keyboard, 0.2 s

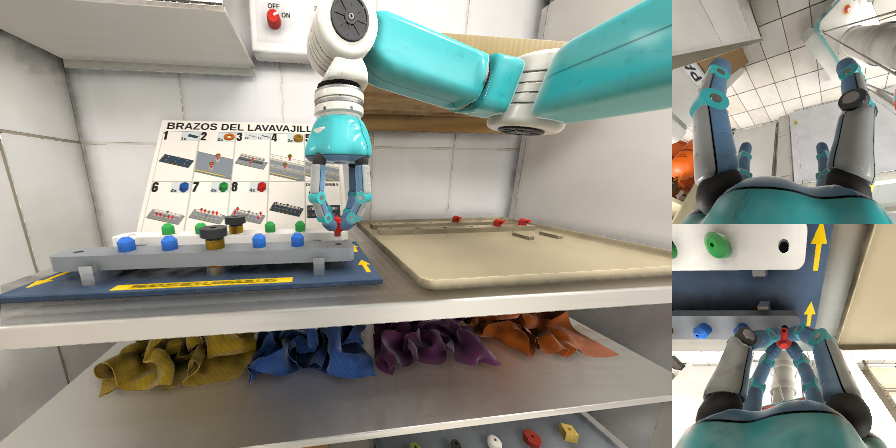R 2 56 296, -1 100 0, 77 1 -63, 11, tips 0 -12 123, 12 0 123, 0 13 122, -13 0 123. L -404 7 -105, 0 100 0, 83 0 56, 126, tips 0 73 123, 73 0 123, 0 -73 123, -73 0 123. Base. Head -34 12. Camera 133, 0 20 98, 100 0 0

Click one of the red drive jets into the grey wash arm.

R> f9 k1 x11 index 0 -1 0 ring 0 -1 0
